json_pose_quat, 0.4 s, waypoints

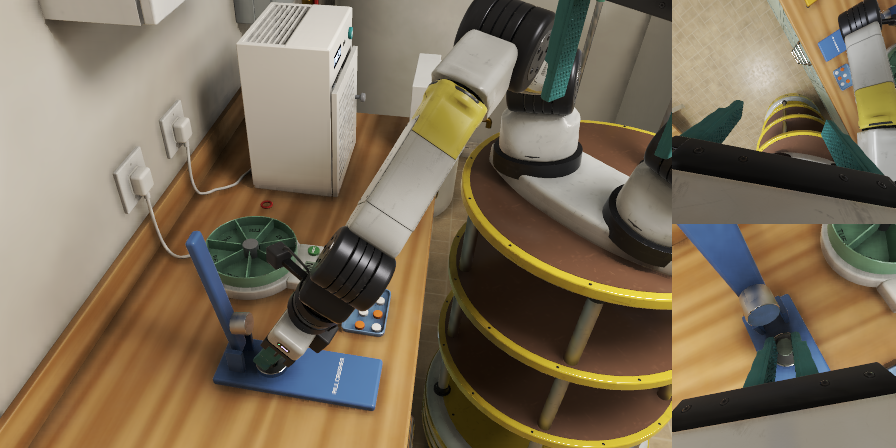R 754 -27 42, 25 -44 -86, -87 -50 0, 21. L 501 216 465, 0 0 -100, 0 -100 0, 110. Camera 957 462 716, -42 -64 -64, -83 55 -1
{"right": {"position": [0.754, -0.027, 0.042], "rotation": [0.132, 0.837, -0.482, 0.225], "gripper": 0.021}, "left": {"position": [0.501, 0.216, 0.465], "rotation": [0.000, 1.000, 0.000, -0.001], "gripper": 0.110}}

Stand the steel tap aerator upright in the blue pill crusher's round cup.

{"right": {"position": [0.753, -0.027, 0.039], "gripper": 0.036}}
